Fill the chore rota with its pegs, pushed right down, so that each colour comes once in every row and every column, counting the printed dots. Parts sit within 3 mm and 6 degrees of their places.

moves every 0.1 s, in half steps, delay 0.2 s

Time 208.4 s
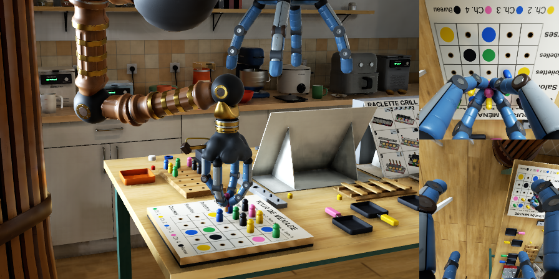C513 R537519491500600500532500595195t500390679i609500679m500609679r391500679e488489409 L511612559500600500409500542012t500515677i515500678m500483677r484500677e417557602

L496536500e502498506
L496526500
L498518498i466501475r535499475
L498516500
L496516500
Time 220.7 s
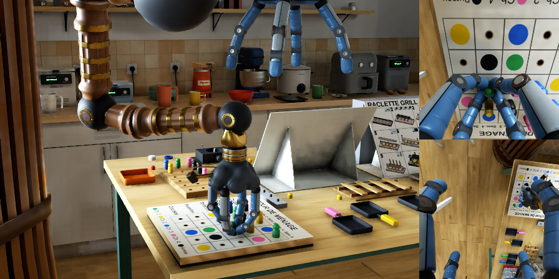C513 R537519491500600500532500595195t500390679i609500679m500609679r391500679e488489409 L515627548500600500409500542012t500515677i516500677m500484677r484500677e422560594

Lt500493497i490500495m500511495r510500495
Lt500501500i501500500m500499500r499500500
hold
Lt500501499i501500499m500499499r499500499
Lt500502499i502500499m500498499r499500499
L496500500t500506500i506500500m500494500r494500500
Lt500511501i511500501m500490501r489500501
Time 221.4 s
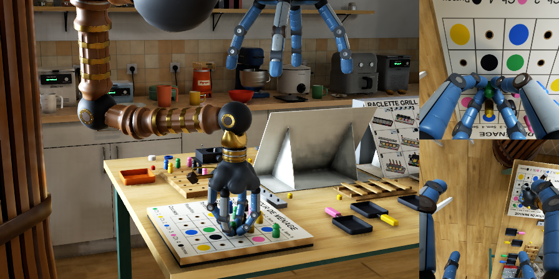C513 R537519491500600500532500595195t500390679i609500679m500609679r391500679e488490409 L515627548500600500409500542016t500518678i518500677m500482678r482500677e422560594

Lt500508501i508500502r491500502
Lm500495501
L498494498
L498474498
L498452504i501500500
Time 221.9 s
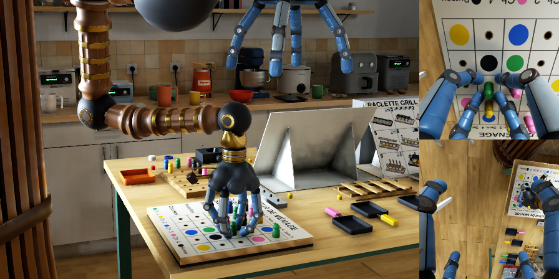C513 R537519491500600500532500595195t500390679i609500679m500609679r391500679e488490409 L515628548500600500409500542036t500528678i528500678m500472678r472500678e421560594

L493438528
L488438554
L482458581
L480480599e468482547
L477494609
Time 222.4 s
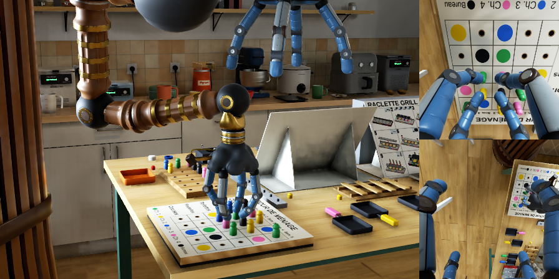C513 R537519491500600500532500595195t500390679i609500679m500609679r391500679e488490409 L514615554500600500409500542037t500528678i529500679m500472678r472500678e419559597

L477498609
L479500607
L479500605
L477498605e468476535
L477498605e470476535
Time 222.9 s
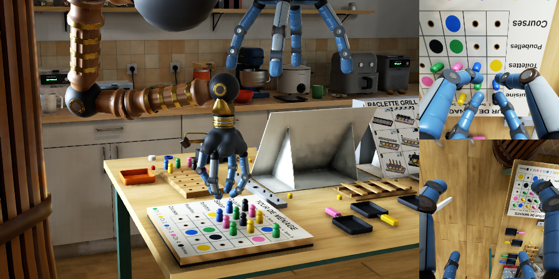C513 R537519492500600500532500595195t500390679i609500679m500609679r391500679e488490409 L509613582500600500409500542037t500528678i529500679m500472678r472500678e408553609

L477498605e473478531
L479498607e477480527
L479498607
L477498605
L477498605
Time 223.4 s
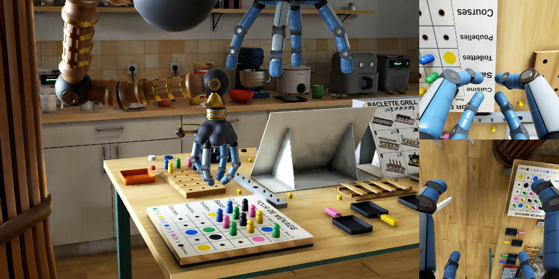C513 R537519491500600500532500595195t500390679i609500679m500609679r391500679e488490409 L504613612500600499409500542037t500528678i529500679m500472678r472500678e400547618

L477498605
L480498603
L479498605
L477498605
L477498605
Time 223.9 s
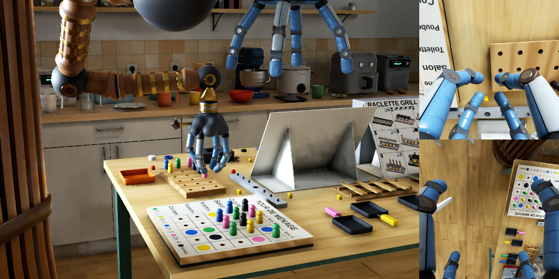C513 R537519491500600500532500595195t500390679i609500679m500609679r391500679e488490409 L499613641500600499409500542037t500528678i529500679m500472678r472500678e396541624

L477498605
L478500603
L480506593
L483512579
L488514556
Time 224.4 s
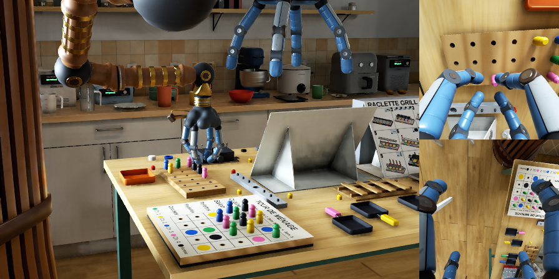C513 R537519491500600500532500595195t500390679i609500679m500609679r391500679e488490409 L493613670499600499409500542037t500528678i529500679m500472678r472500678e396535634

L493514532
L495508514
L496500502
hold
hold
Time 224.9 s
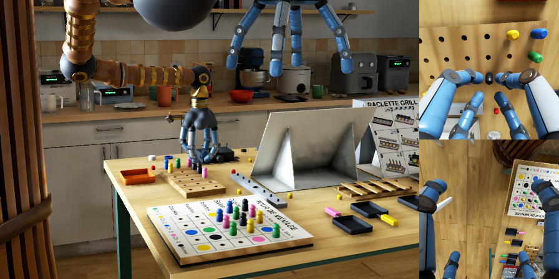C513 R537519491500600500532500595195t500390679i609500679m500609679r391500679e488490408 L491617684500600499409500542037t500528678i529500679m500472678r472500678e398532638

L498526498
L498550500
L496546498
L496528498
L498512498
